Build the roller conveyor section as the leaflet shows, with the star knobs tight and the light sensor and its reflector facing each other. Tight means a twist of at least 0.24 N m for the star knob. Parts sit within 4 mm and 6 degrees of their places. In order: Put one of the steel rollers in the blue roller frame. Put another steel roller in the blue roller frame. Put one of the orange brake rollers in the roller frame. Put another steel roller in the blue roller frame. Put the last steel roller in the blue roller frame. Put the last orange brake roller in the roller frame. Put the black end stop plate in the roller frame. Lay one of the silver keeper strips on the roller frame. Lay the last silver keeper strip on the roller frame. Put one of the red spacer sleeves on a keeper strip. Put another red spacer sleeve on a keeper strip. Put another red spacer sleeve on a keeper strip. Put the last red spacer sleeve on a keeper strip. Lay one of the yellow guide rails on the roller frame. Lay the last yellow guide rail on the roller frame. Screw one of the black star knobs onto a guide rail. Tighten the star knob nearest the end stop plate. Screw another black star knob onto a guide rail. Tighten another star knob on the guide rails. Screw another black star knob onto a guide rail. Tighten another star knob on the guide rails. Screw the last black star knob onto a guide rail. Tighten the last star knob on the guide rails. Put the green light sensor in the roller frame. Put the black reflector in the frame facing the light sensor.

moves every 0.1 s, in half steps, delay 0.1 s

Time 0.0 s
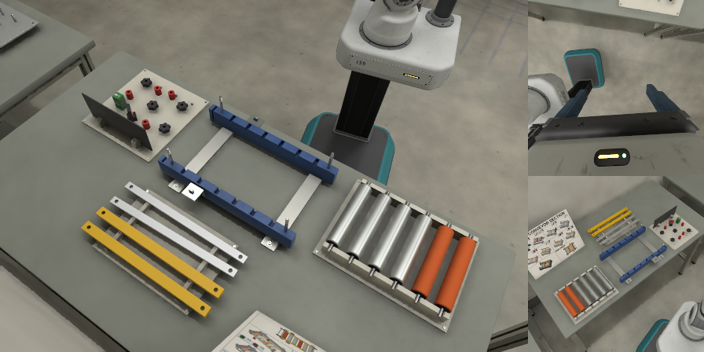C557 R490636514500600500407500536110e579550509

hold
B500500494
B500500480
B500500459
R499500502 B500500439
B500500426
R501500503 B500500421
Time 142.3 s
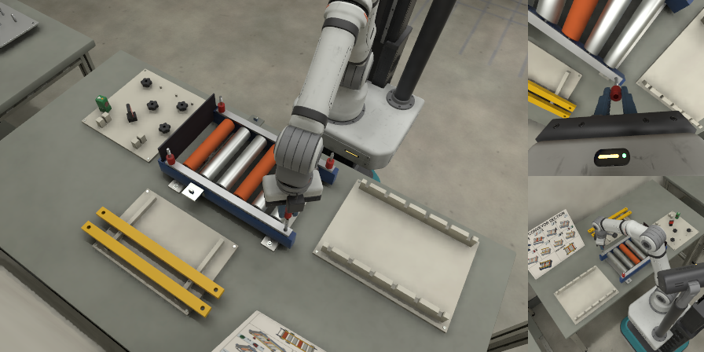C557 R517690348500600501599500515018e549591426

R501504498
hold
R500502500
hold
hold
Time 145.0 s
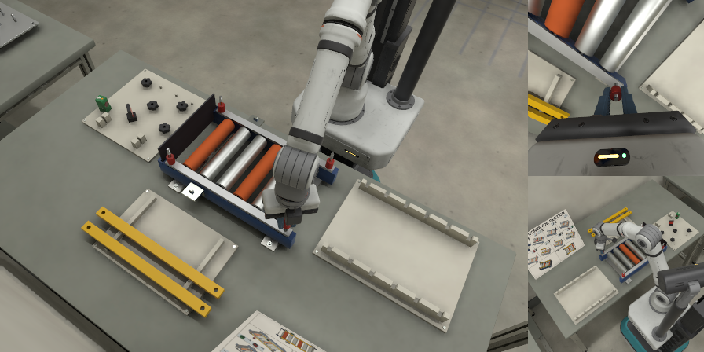C557 R517702347500600501599500515018e547594420

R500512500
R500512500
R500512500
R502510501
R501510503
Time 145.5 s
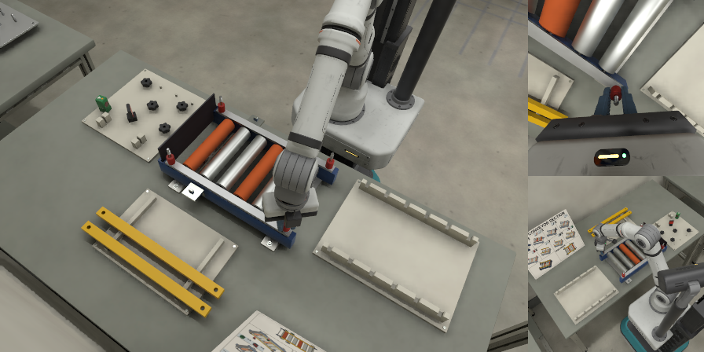C557 R517705347500600500599500515018e547595419

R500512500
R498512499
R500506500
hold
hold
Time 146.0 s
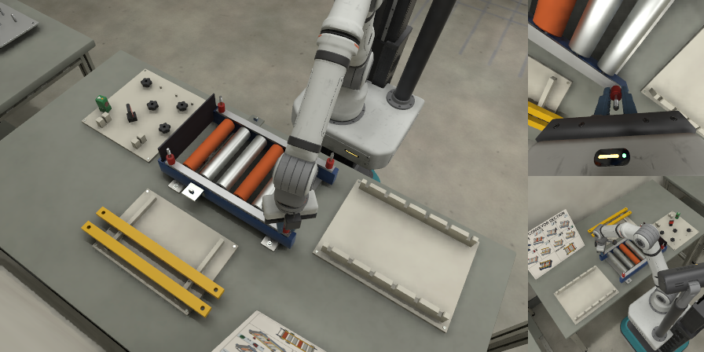C557 R517707347500600500599500515018e546595418

R500502500501500498517
hold
R500502500
hold
hold
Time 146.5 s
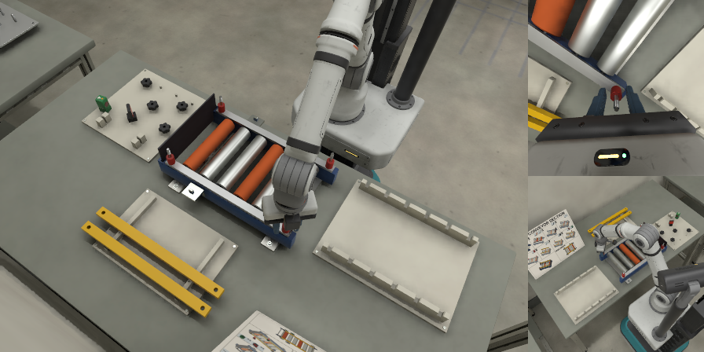C557 R517708347501600501599499515035e546595418

hold
R500486500
R499464502
R499446502
R502438501
R494438498500498500500
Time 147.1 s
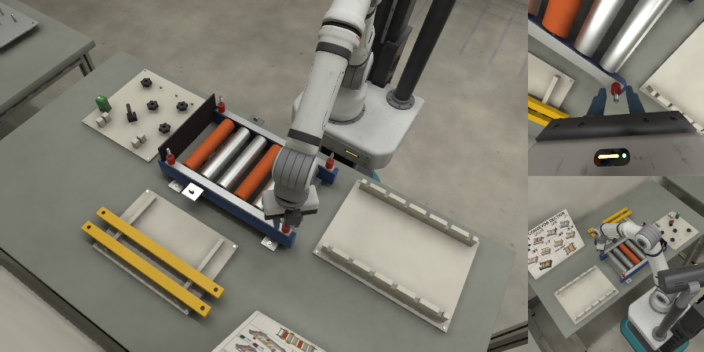C557 R517700347501600500599499515035e548593422

R484444499502494501500
R453464495502486501500
R416494491500474500500
R388526488500464500500
R374546486500460500500
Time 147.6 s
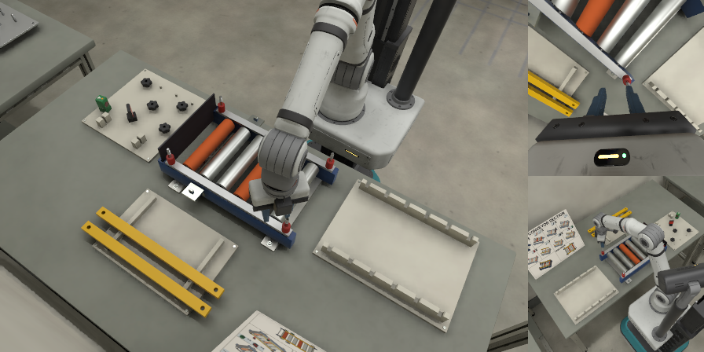C557 R505691346500600501596499529035e542595420

R370556485500460500500
R368558484499460502500
R368558486499458502500
R370560487499458502500
R372548485499460502500
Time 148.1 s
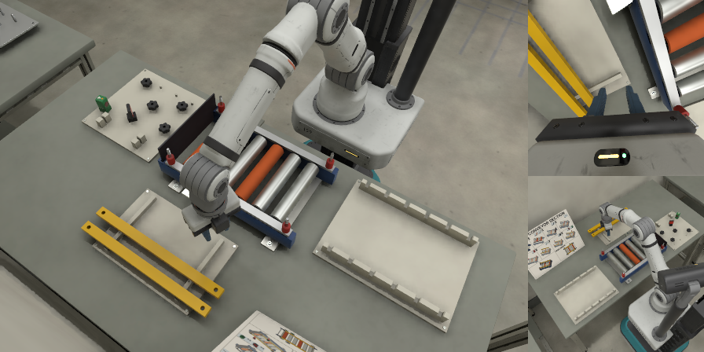C557 R470706342500600501578499562035e520612408

R379524485499462502500
R396504489497468501500
R418500492497474501500
R447500493499484502500
R472500495499492502500
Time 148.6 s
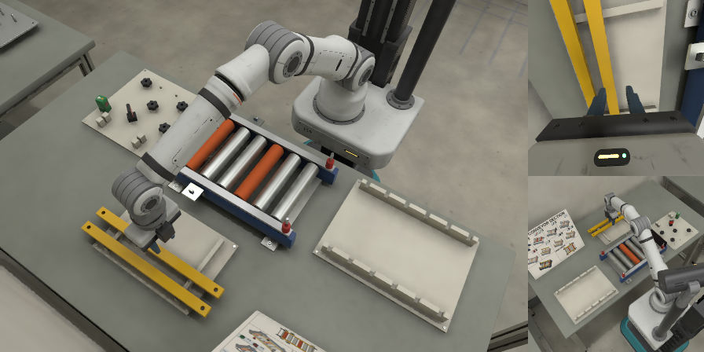C557 R443710338500600500557500582035e506629403

R488498498500496500500
hold
R500500500
hold
hold
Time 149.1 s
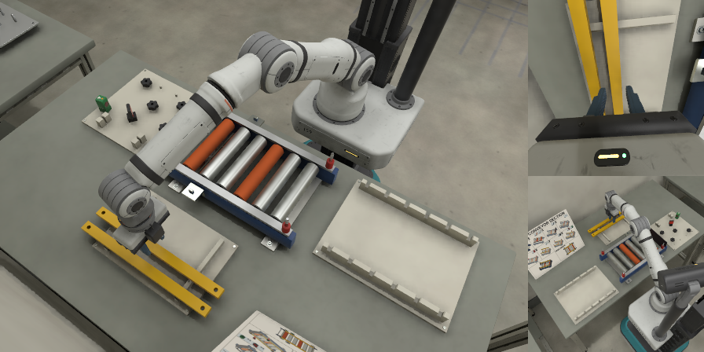C557 R441710338500600501555499584035e505630402

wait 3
R500514500
R502530501499500502500
R502540501
R500538500
R500532500
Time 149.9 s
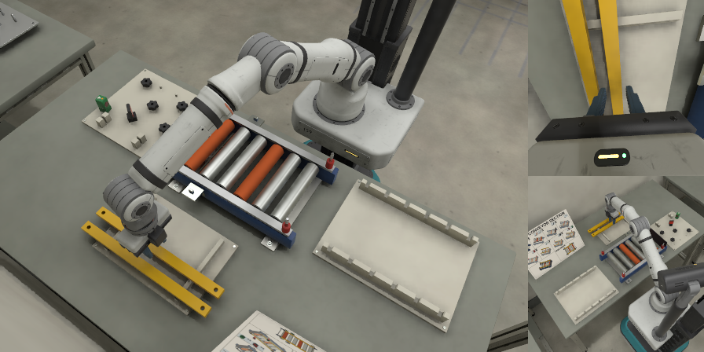C557 R441715338499600500555500584035e504631402

R500522500
R500508500
hold
hold
R500498500500500500477
hold
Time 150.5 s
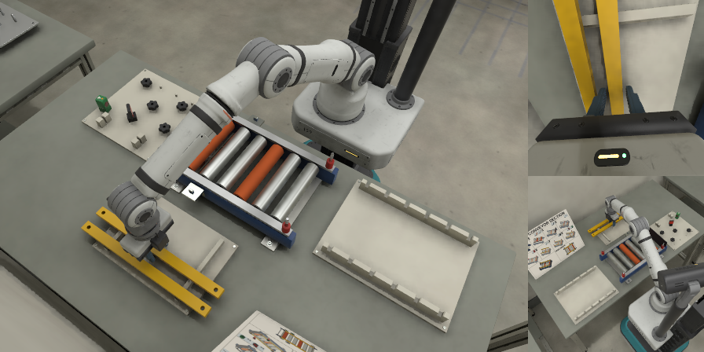C557 R441721338499600500555500584035e504633401

hold
hold
hold
hold
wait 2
R500492500
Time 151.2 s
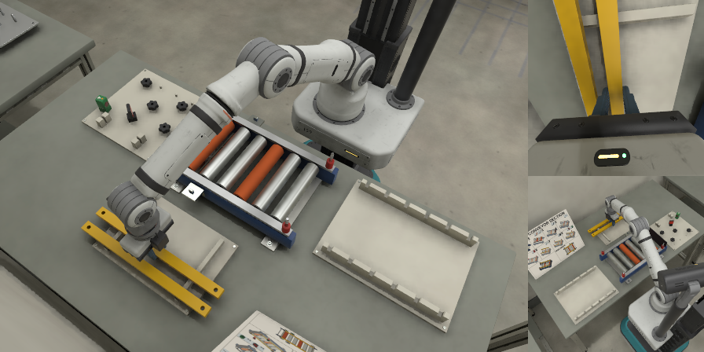C557 R441720338499600500555500584023e504633401

R501486503
R508482507
R518480516
R541466535
R563452552
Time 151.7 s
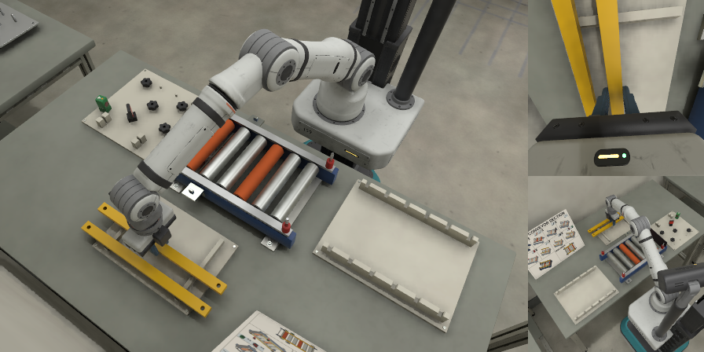C557 R444717340499600500555500584023e505629402

R578438564
R583436567
R585434568
R585432568
R582432565
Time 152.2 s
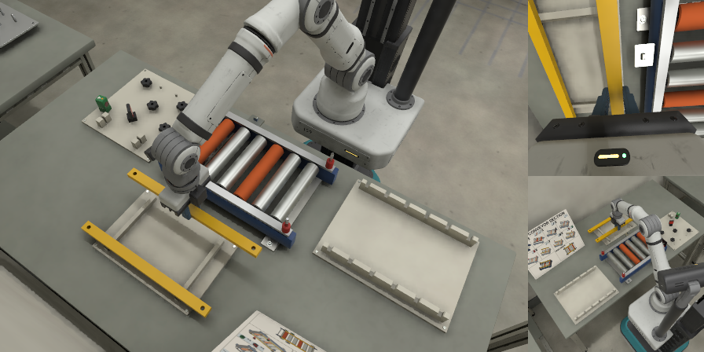C557 R464701357499600500555501584023e521605417

R575438560
R560462549
R543488537
R525504521
R512506508
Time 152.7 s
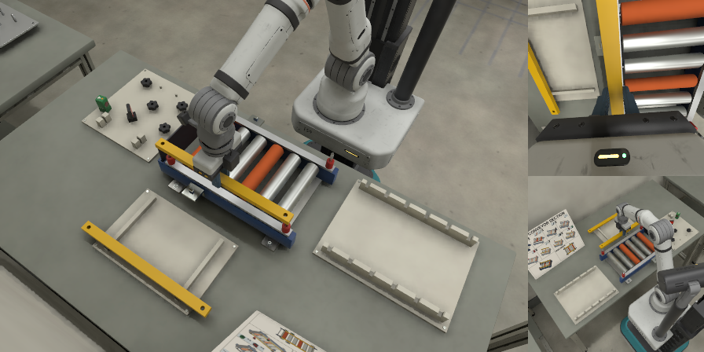C557 R480691371499600500555500584023e537591433

R505504504
R502504501
R500502500
hold
hold
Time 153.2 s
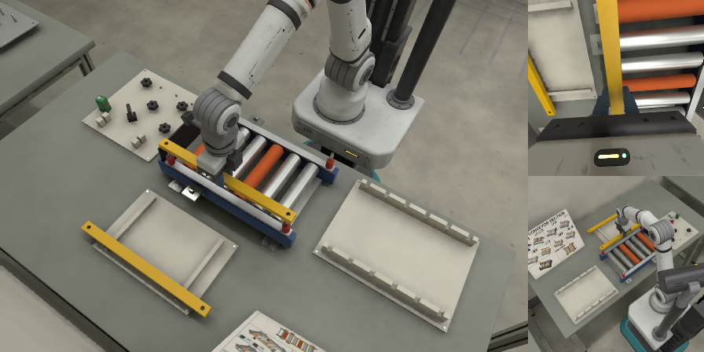C557 R481692371499600500555500584023e537591433

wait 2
R500500500
R500506500
R500510500501500498500
R500512500
R500510500
R502510501
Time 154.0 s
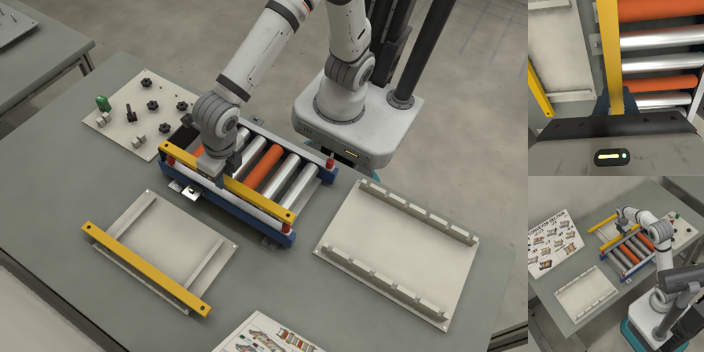C557 R481694371500600501555499584023e536592432

R500510500
R500510500
R499510502
R499510502
R500510500
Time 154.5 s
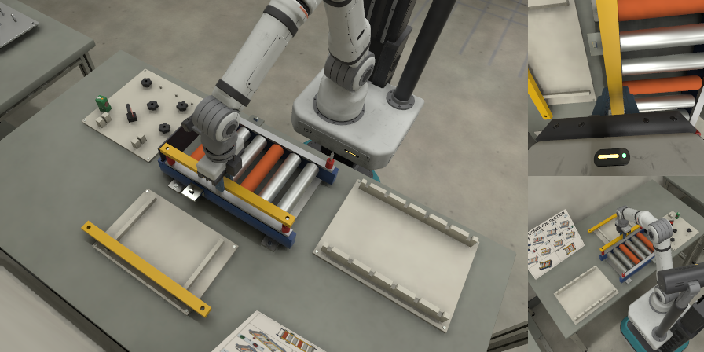C557 R481697371500600501555499584023e535593431

R500512500
R502512501
R500510500
R500510500
R500510500
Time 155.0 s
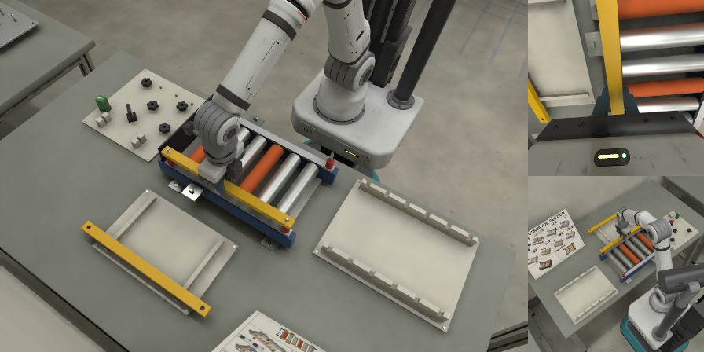C557 R481701371500600501555499584023e534593430

R500510500
R500508500
hold
hold
hold
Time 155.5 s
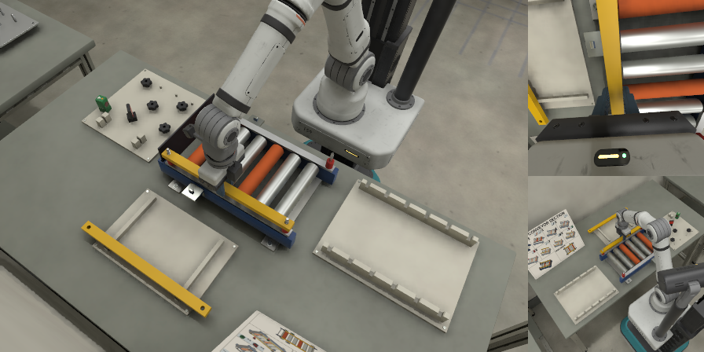C557 R481702371500600501555500584023e534594429

R500500500500500500500
hold
hold
hold
R500500500500500500513
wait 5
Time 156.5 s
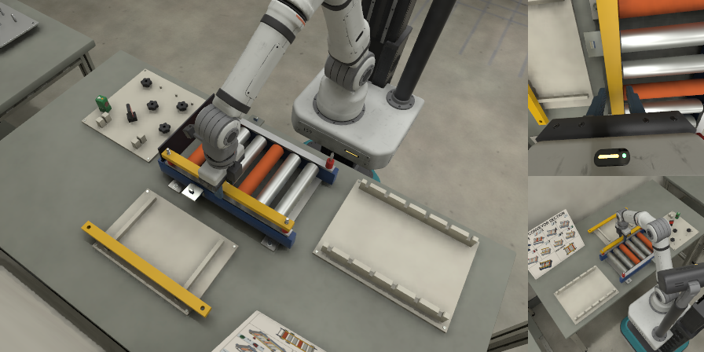C557 R481702371500600501555500584036e534594429

R500494500
R500482500
R498470499
R490464492
R474466477
R447480451
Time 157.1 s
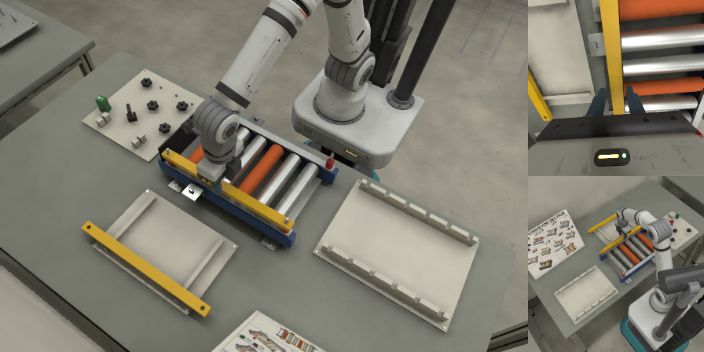C557 R480697370500600500555500584036e535593431

R423500428
R408526415
R404542414
R403550411
R403552411
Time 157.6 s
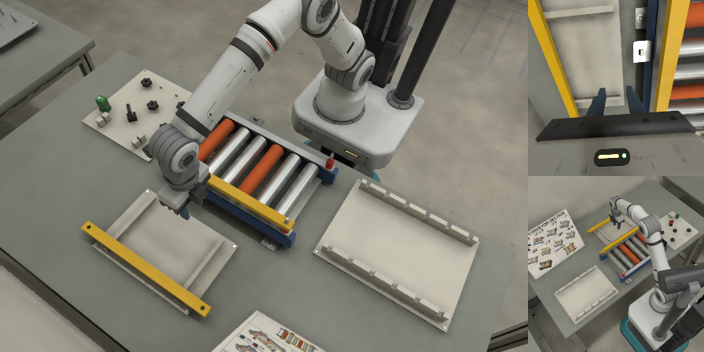C557 R460699352500600501555499584036e520607415

R406552414
R416544424
R433526440497500501500
R455508458
R474500477
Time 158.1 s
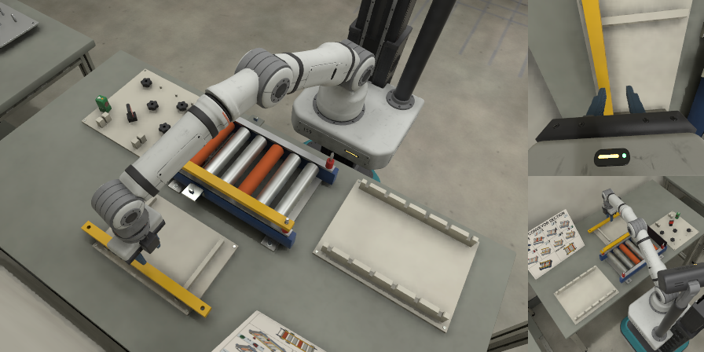C557 R437711330500600501555499584036e500645396

R489500490
R497500497
hold
hold
hold
R500498500
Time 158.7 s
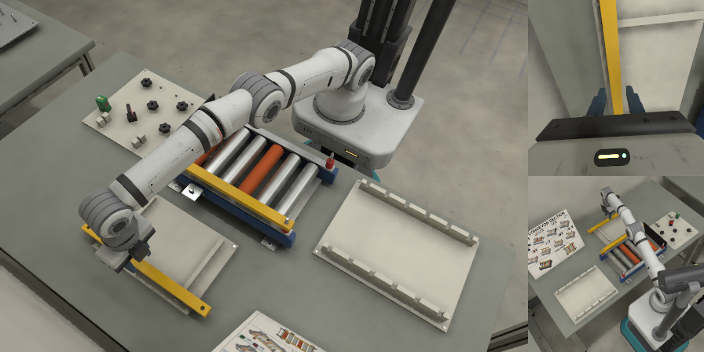C557 R434711328500600500555500584036e499649395

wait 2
R500514500
R500528500
R500538500
R500536500
R500528500
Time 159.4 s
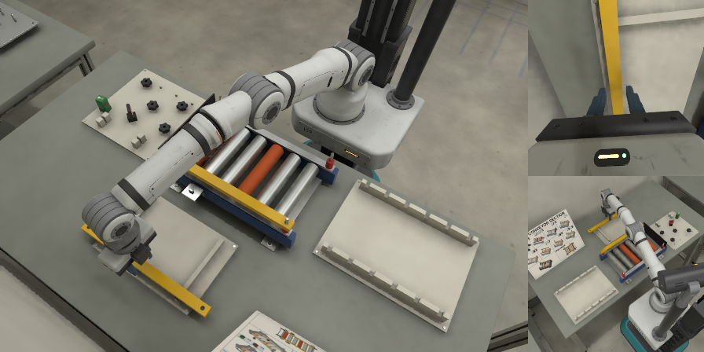C557 R434717328500600500555500584036e499650394

R500520500
R500510500
hold
hold
R500500500500500500477
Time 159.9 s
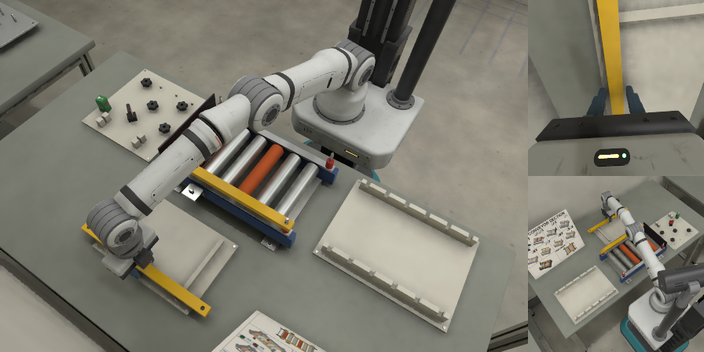C557 R434720328500600500555500584036e499651394

hold
hold
hold
hold
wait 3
R510476509
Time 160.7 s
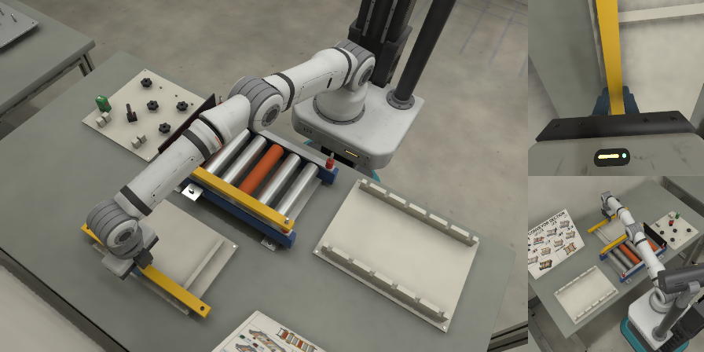C557 R434720328500600500555500584023e499651394

R520454523
R538440544
R557444565
R572440583
R581434594
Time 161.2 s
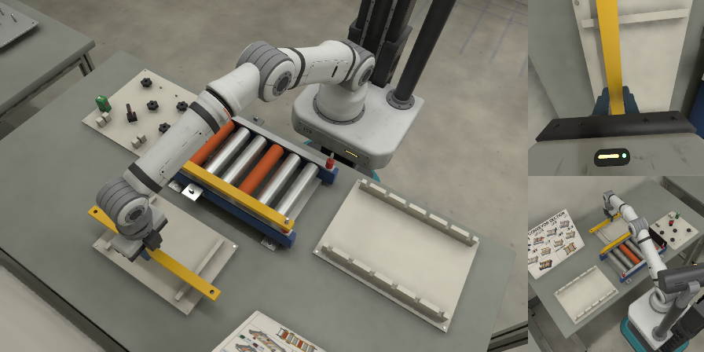C557 R443709338499600500555500584023e509623405

R586432598
R587434600
R587434600
R585434600
R586452598
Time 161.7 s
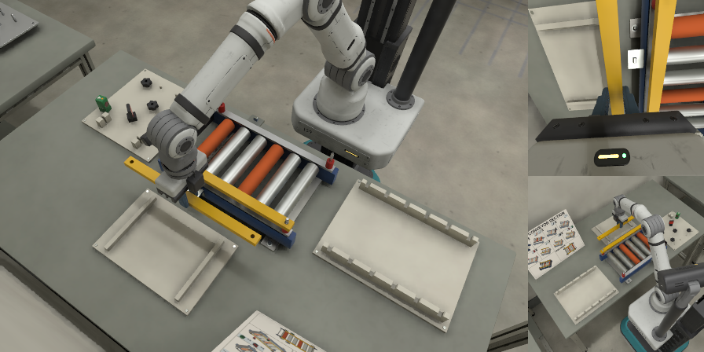C557 R463693362499600499555501584023e525600424

R586478598
R586498598
R586504598
R586506598
R586508598
